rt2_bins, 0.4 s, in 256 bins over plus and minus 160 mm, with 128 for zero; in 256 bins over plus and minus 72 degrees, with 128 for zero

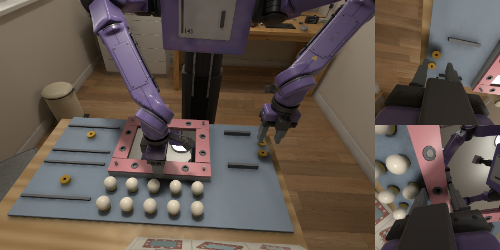R 575 -93 872, 0 -1 -100, -100 -6 0, 54. L 461 242 926, 0 0 -100, 7 -100 0, 44. Base. Camera 920 18 1398, -71 -6 -70, -11 99 3

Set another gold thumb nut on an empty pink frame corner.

0 133 103 159 128 128 145 135 128 130 115 128 128 128 135 128 128 128
